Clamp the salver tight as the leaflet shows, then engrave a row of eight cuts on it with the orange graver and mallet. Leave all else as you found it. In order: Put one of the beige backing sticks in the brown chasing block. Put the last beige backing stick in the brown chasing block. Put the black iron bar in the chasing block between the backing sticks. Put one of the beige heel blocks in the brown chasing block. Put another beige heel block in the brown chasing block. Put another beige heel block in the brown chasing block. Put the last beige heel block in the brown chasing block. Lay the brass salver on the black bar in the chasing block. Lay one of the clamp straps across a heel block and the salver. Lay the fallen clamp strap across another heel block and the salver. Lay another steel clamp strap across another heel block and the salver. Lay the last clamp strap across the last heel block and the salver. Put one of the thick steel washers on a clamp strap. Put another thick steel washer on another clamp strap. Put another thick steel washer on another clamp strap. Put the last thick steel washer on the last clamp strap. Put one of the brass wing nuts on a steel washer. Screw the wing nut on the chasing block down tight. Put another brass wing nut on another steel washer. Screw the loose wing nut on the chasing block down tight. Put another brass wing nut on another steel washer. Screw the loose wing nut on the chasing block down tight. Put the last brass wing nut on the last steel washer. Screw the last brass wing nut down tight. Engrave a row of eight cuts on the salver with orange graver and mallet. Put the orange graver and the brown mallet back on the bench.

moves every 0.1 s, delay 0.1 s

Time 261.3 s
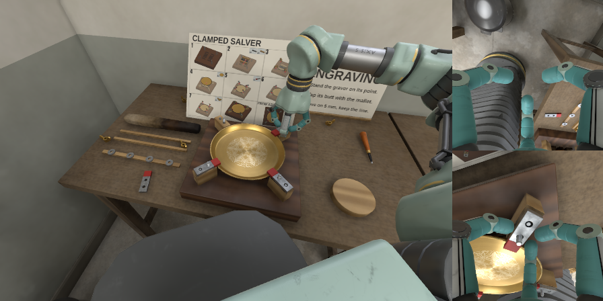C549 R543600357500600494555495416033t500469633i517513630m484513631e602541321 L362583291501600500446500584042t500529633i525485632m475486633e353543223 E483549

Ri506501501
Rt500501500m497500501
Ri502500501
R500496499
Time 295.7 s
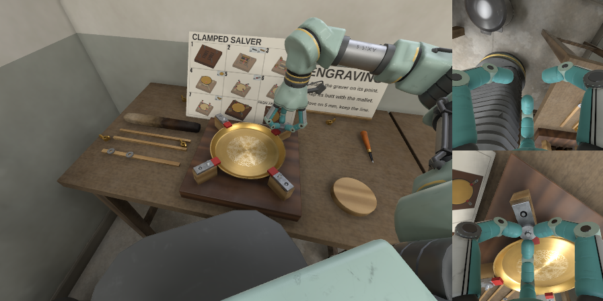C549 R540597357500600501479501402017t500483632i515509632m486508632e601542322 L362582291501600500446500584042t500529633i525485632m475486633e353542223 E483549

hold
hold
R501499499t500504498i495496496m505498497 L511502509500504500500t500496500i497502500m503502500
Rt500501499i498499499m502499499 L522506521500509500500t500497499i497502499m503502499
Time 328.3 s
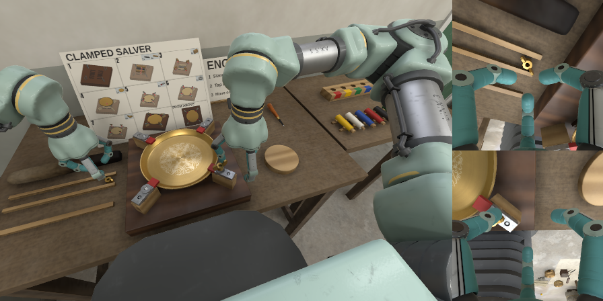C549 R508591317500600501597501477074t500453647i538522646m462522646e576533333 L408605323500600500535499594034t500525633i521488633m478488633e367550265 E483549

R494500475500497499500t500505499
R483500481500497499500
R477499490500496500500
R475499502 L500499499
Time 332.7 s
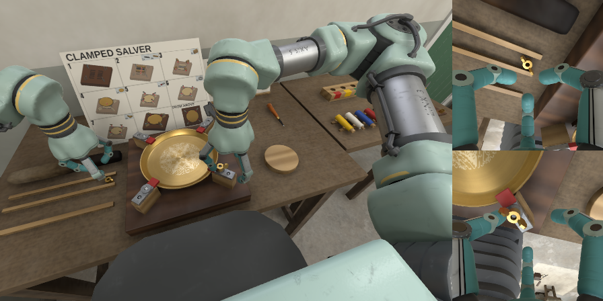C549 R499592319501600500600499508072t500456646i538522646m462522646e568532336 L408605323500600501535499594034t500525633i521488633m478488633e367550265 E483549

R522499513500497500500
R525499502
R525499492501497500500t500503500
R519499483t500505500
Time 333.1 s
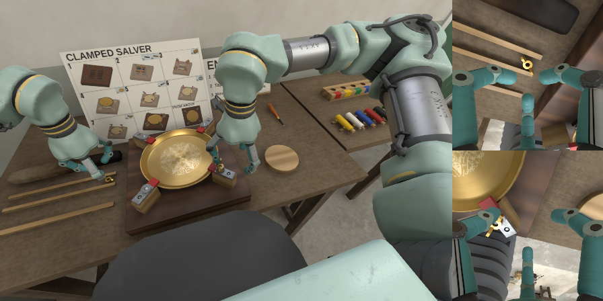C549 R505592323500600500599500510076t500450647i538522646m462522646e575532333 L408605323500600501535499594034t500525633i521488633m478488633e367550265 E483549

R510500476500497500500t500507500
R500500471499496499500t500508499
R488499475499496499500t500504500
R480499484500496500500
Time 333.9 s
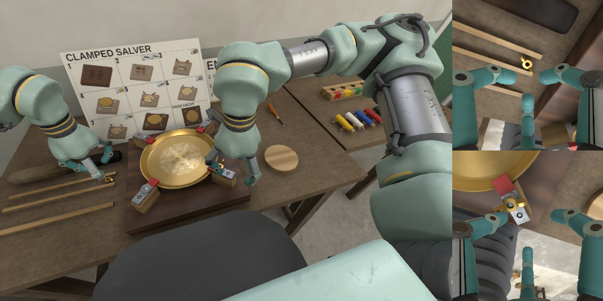C549 R501593316500600500599500517069t500460646i538522646m462522646e567531336 L408605323500600501535499594034t500525633i521488633m478488633e367550265 E483549

R487499513t500495501
R486498504t500496501
R485498494
R487497490t500501500
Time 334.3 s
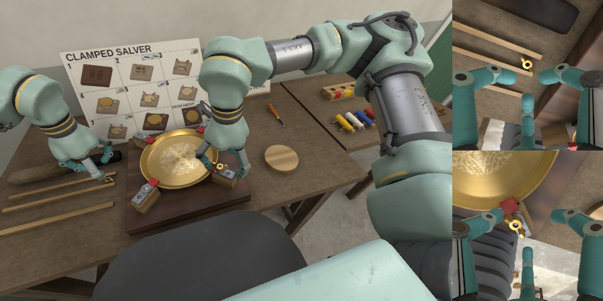C549 R496592320500600500598500518073t500454647i538522646m462522646e563531336 L408605323500600500535499594034t500525633i521488633m478488633e367550265 E483549

R492497491
hold
hold
hold
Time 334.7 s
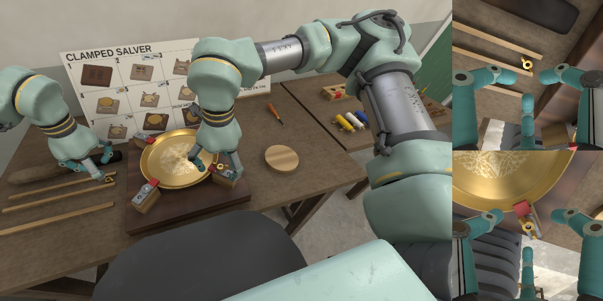C549 R493592317500600501598499518072t500455647i538522646m462522646e560531337 L408605323500600501535499594034t500525633i521488633m478488633e367550265 E483549

R501501499500491501500t500505495i496498495m503498495
R501503499499484501500t500509491i489494486m510494486
R501510498499485500500t500511487m510494487
R501516498t500511490i492495491m509495491
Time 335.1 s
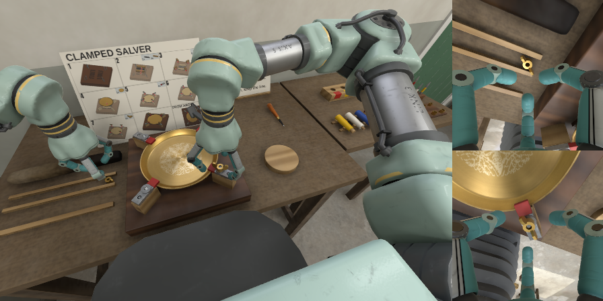C549 R493593317500600500596500528055t500463640i530517638m470517638e560531337 L408605323500600501535499594034t500525633i521488633m478488633e367550265 E483549

R501514499t500508497i497498500m503498500
R501508499t500496504i497499500m501499500
Rt500499500m501499500
Rt500500497
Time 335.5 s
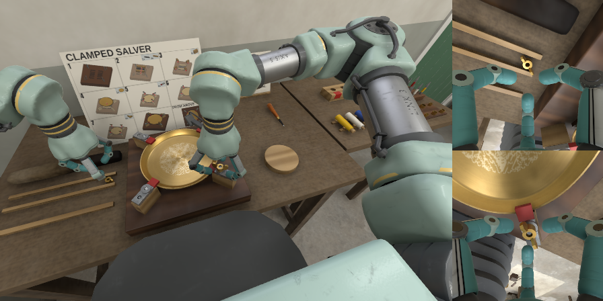C549 R493597317500600500594500533044t500468637i525514634m475514634e560533337 L408605323500600501535499594034t500525633i521488633m478488633e367550265 E483549

Rt500504496m501500499
Rt500501498i497498498m504498498
Rt500501499i497498499m504498499
Rt500507500i496497500m504497500
Rt500506500i497498501m504498501
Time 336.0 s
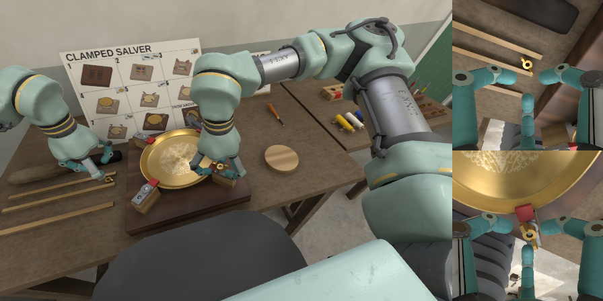C549 R493597317500600500594500533037t500471633i522513632m478513632e560534337 L408605323500600501535499594034t500525633i521488633m478488633e367550265 E483549

Rt500505500i496498500m504498500
Rt500503500i496498500m504498500
Rt500503500i496497500m505497500
Rt500504500i496497500
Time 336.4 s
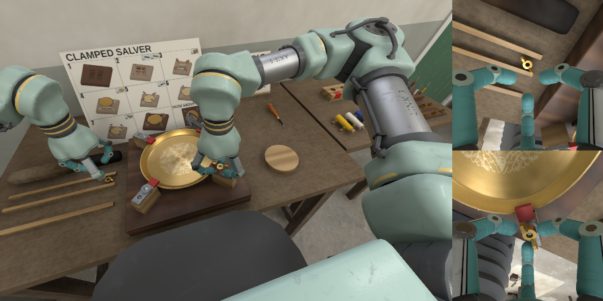C549 R493597317500600500594500533026t500477633i518510632m483510633e560534337 L408605323500600501535499594034t500525633i521488633m478488633e367550265 E483549

Rt500504500i496497500m504497500
Rt500504500i500501500m505497500
R500499499t500504500i501501500
Rt500505500m505498500
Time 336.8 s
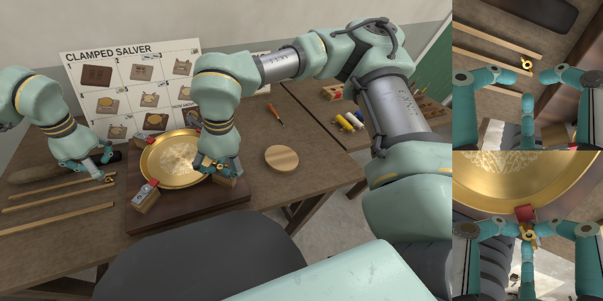C549 R493597317500600500595500533018t500482633i516509633m488507633e560533337 L408605323500600501535499594034t500525633i521488633m478488633e367550265 E483549

Rt500505500m503499500
Rt500505499m500500499
Rt500503498i495497497m506497496
Rt500508493i486492490m514492488
Rt500513490i480488484m521488482
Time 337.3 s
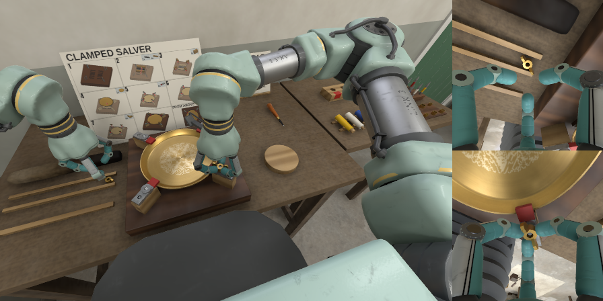C549 R493597317500600500594500533014t500487633i516510633m489507633e560534338 L408605323500600501535499594034t500525633i521488633m478488633e367550265 E483549

Rt500511492i483490488m517489485
Rt500512491i482489486m519489484
R501498500500510501500t500514489i480488484m521488481
R501498500500529500500i479488483m522488480
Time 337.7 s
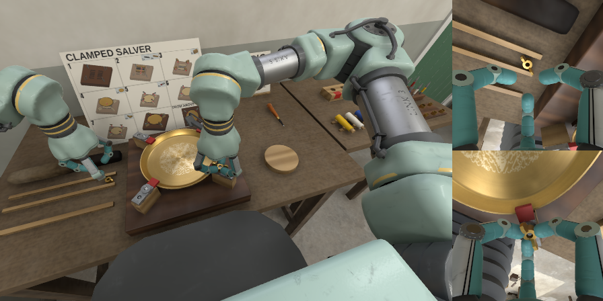C549 R493597317500600500595500531012t500487632i515509632m490506632e560534338 L408605323500600501535499594034t500525633i521488633m478488633e367550265 E483549

R500498500500547500500
R501498500500559500500
R501498500500563500500t500515488
R502498500500564500500
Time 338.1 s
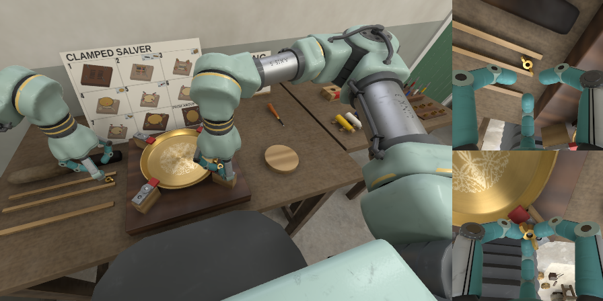C549 R493597317499600500596500474012t500487632i516508632m491506633e560538338 L408605323500600501535499594034t500525633i521488633m478488633e367550265 E483549

R502498499500564500500
R502498499500564500500
R503498499500564500500
R504498499500564499500i476492482m519486480
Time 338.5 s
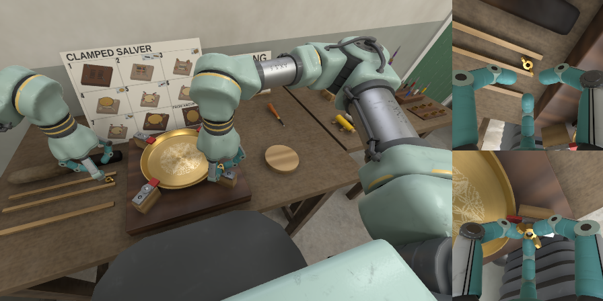C549 R492597317499600500555501417012t500487632i517506632m492507633e560542339 L408605323500600501535499594034t500525633i521488633m478488633e367550265 E483549

R504498498499564499500
R505498498499564500500
R505498497499564500500
R505498496499564500500i475494481m517485480e497521501
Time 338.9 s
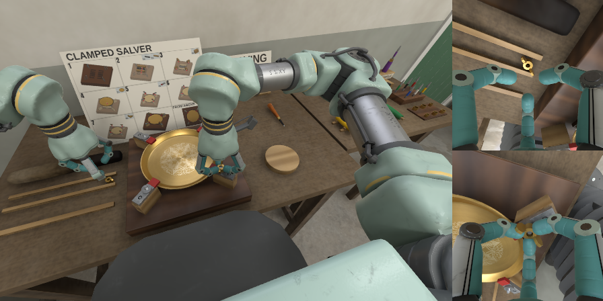C549 R492597318499600501487501401012t500487633i518505632m493507632e559547339 L409605323500600500535499594034t500525633i521488633m478488633e368550265 E483549

R506498496499560499500e496522500
R506499495499554499500i473496481m516484481e498520501
R506499494498545499500
R506499493499536500500
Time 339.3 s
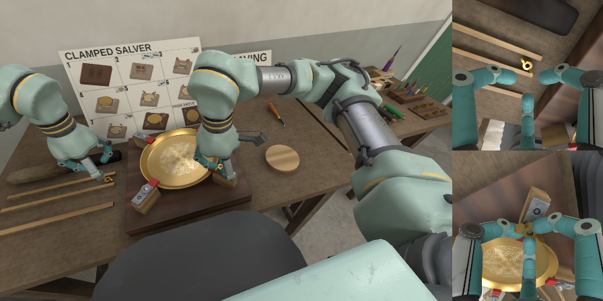C549 R492596318499600501432500427012t500487633i520504633m494507632e558552339 L408604322500600500535499594034t500525633i521488633m478488633e368549264 E483549

R505499492499525500500i475492481m517487480
R505499492499515500500
R505499491
hold
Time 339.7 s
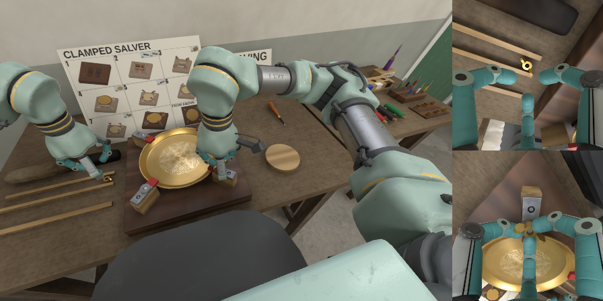C549 R492596318499600500419499442012t500486633i521503633m495506632e557553338 L408604322500600500535499594034t500525633i521488633m478488633e367549264 E483549

hold
hold
R505499491500512499500
R505499491499521499500
R505499491499525500500
